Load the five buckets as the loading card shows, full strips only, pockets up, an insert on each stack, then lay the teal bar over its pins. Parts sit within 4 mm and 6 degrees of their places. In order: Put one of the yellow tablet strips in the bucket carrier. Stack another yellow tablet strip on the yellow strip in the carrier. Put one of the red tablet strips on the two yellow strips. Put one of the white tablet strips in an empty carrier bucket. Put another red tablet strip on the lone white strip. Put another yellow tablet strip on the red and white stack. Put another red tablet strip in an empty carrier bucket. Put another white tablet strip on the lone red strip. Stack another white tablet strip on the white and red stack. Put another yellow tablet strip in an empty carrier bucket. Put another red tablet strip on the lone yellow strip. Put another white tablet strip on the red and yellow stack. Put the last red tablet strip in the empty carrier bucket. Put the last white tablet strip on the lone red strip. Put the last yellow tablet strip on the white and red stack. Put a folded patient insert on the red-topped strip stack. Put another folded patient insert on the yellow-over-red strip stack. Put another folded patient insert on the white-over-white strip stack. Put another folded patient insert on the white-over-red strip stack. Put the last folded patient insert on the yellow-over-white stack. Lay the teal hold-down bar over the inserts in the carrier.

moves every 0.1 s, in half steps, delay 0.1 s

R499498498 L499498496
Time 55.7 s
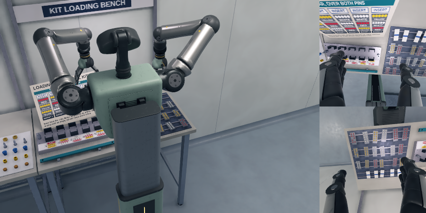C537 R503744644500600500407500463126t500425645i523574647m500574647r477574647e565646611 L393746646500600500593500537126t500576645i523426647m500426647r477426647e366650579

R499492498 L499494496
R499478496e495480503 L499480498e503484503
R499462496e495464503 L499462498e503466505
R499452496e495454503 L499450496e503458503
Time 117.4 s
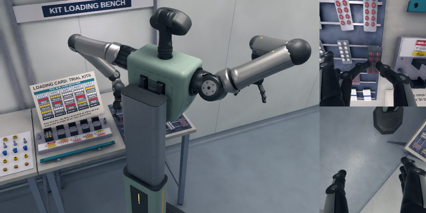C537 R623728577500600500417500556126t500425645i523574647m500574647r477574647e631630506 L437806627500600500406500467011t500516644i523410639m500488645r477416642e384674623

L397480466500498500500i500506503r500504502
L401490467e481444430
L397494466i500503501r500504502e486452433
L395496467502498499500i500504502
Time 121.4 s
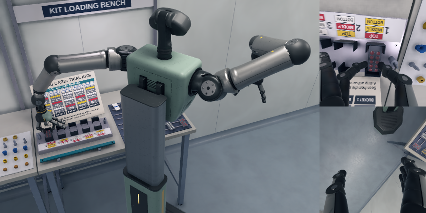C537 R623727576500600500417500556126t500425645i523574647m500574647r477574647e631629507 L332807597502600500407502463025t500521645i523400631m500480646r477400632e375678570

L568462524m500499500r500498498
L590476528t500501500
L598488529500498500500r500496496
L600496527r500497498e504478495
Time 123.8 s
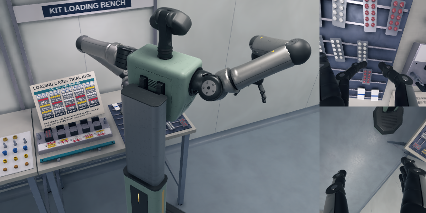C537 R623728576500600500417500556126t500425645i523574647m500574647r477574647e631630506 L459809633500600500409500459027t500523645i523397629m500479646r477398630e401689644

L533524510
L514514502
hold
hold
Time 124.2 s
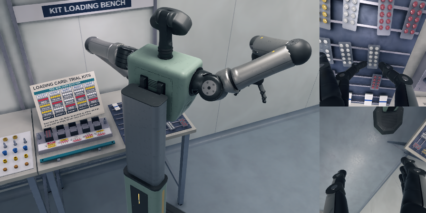C537 R623728576500600500417500556126t500425645i523574647m500574647r477574647e631630506 L464813635500600500409500459027t500523645i523397629m500479646r477398630e406692649

hold
L500516500
L501530502
L500530500
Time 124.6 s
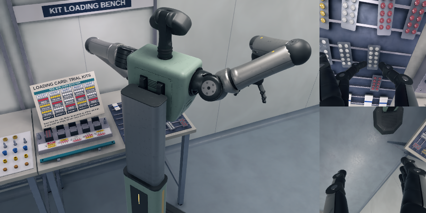C537 R623728576500600500417500556126t500425645i523574647m500574647r477574647e631630506 L464816635500600500409500459027t500523645i523397629m500479646r477398630e408694650

L499524498
L501512498
hold
hold
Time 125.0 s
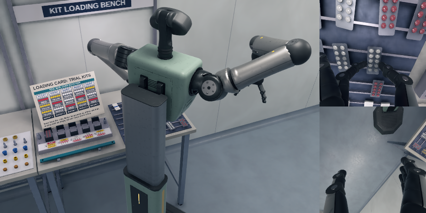C537 R623728576500600500417500556126t500425645i523574647m500574647r477574647e631630506 L464820635500600500409500459027t500523645i523397629m500479646r477398630e409695650

Lt500498500m500501500r500499499
Lt500495500m500505500
Lt500495500
Lt500495500m500505500
Lt500495500m500505500
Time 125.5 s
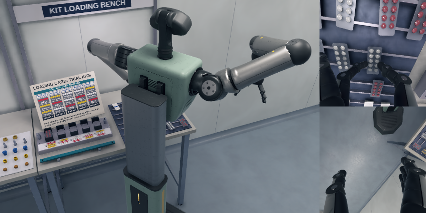C537 R623728576500600500417500556126t500425645i523574647m500574647r477574647e631630506 L464820635500600500409500459019t500519645i523397629m500483646r477399631e409695650

Lt500495500m500505500
Lt500495500m500505500
Lt500495500m500501500
Lt500499499m500502499
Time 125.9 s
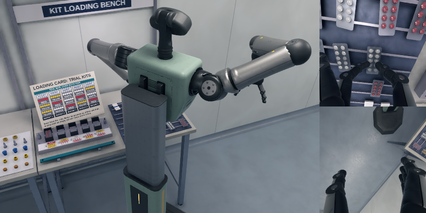C537 R623728576500600500417500556126t500425645i523574647m500574647r477574647e631630506 L464819635500600500409500459011t500514645i523397629m500486647r477399631e409695650

Lt500494497i500501501m500510496r500500499
Lt500490495i500505504m500518492r500503502
Lt500486494i500508507m500522490r500506505
Lr500506504
L499496498i500506505r500504503
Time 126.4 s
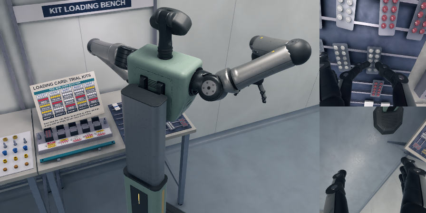C537 R623728576500600500417500556126t500425645i523574647m500574647r477574647e631630506 L464819635500600500409500459010t500514645i523403634m500486647r477406636e409695650

L496476499i500507505r500503502
L490454497r500501501
L464440487
L435438479i500503502
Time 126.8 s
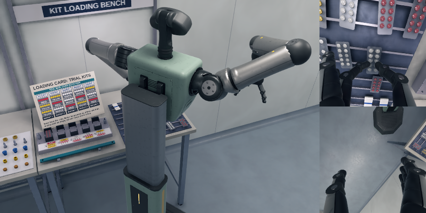C537 R623728577500600500417500556126t500425645i523574647m500574647r477574647e631630506 L462813635500600500409500459011t500514645i523410639m500486647r477411640e402690645

L415454471501500498500i500504502
L401472469503502497500
L392482469
L394484469501502496500i500504502e444442386
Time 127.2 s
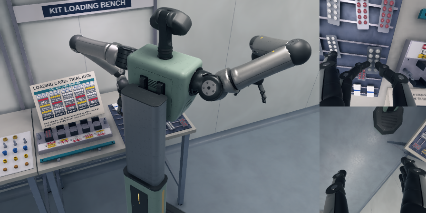C537 R623728576500600500417500556126t500425645i523574647m500574647r477574647e631630506 L442804629502600501409502459011t500514645i523414642m500486647r477411640e384677623

L397488468i500505502
L397490468501500496500
L395492467i500504502
L393496467502502499500i500504502r500501500e491458424
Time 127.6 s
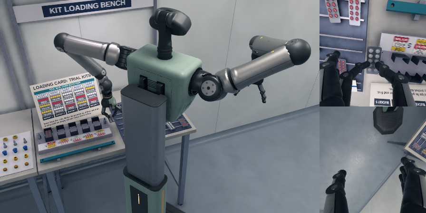C537 R623728576500600500417500556126t500425645i523574647m500574647r477574647e631630507 L419802623504600501409504460011t500514645i523419644m500486647r477411640e377665602

L395500467503502497500
L394502465
L392500464501502496500r500504502
L393498467r500506503
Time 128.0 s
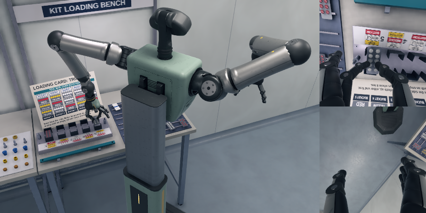C537 R623728576500600500417500556126t500425645i523574647m500574647r477574647e631630507 L396802617506600503408507461011t500514645i523422645m500486647r477412640e377658591

L395498467502502499500e500490471
L392498464502502499500r500505503e500498473
L394500465501500496500r500505502e498506485
L396500470501500496500e496514491
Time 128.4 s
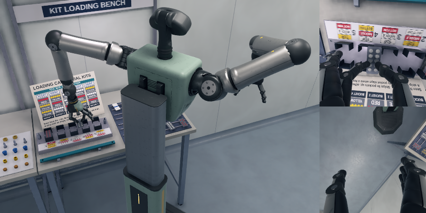C537 R623728576500600500417500556126t500425645i523574647m500574647r477574647e631630507 L372802610509600504408509463011t500514645i523423645m500486647r477419644e377657586

L400504471
L412510472502502501500
L437520480e493540473
L468526489e493552454
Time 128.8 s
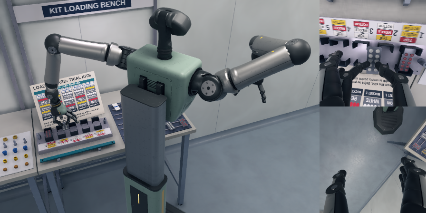C537 R623728576500600500417500556126t500425645i523574647m500574647r477574647e631630507 L351803604510599504407511464011t500514645i523423645m500486647r477422645e375664583

L490518493e497532468
L499504496e499512489
hold
hold
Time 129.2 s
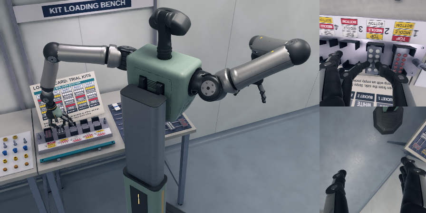C537 R623728576500600500417500556126t500425645i523574647m500574647r477574647e631630507 L348807603510599505408511464011t500514645i523423645m500486647r477422645e375668579

hold
hold
L498508499e499518489
L496518499499500498500e499532483
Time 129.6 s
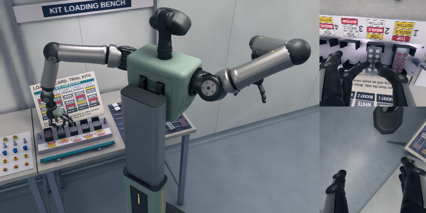C537 R623728576500600500417500556126t500425645i523574647m500574647r477574647e631630507 L348807604510599504407511464011t500514645i523423645m500486647r477422645e375670578

L498526499e498540479
L499530498e499548475
L501528498e501548475
L501522498e504538480
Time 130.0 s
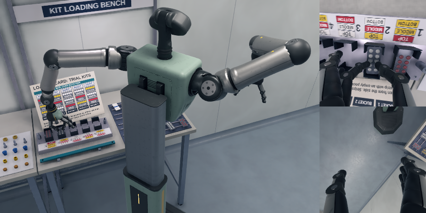C537 R623728576500600500417500556126t500425645i523574647m500574647r477574647e631630507 L348813604511599504408512464011t500514645i523423645m500486647r477422645e375679573

L502512499e503522488
L501504498e501508498
hold
hold
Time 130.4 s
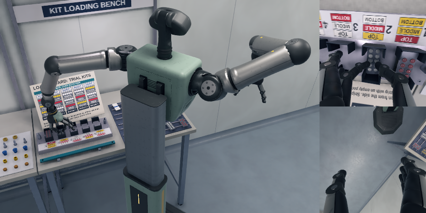C537 R623728576500600500417500556126t500425645i523574647m500574647r477574647e631630507 L348816604511599504408512464011t500514645i523423645m500486647r477422645e375682571

Li500499500
L501496498t500491496i500493497m500515493r500494497
Lt500501498i500486492m500503497r500486492
L501492498t500507500i500480487m500495500r500481489
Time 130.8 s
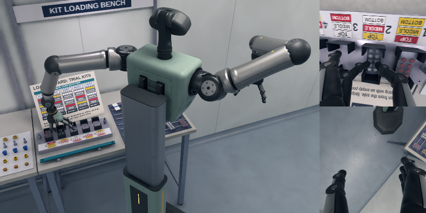C537 R623728576500600500417500556126t500425645i523574647m500574647r477574647e631629507 L348815604511599504408512464011t500515645i523416643m500487646r477417642e375682571

L501474498t500508500i500483488m500492500r500485490
L504456499t500504501i500488491m500496501r500489492
L520442510t500504500i500494495m500496500r500493494
L543440523m500498500r500495496
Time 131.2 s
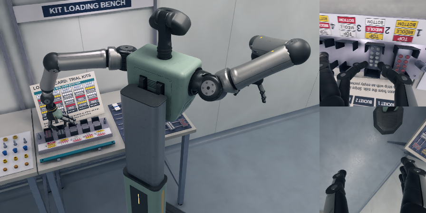C537 R623728576500600500417500556126t500425645i523574647m500574647r477574647e631629507 L350807605511599504408512463022t500521645i523399631m500481646r477400631e375674569

L568460537499500502500t500502500
L586482548i500499499
L591494552499500502500
L595496553499502504500
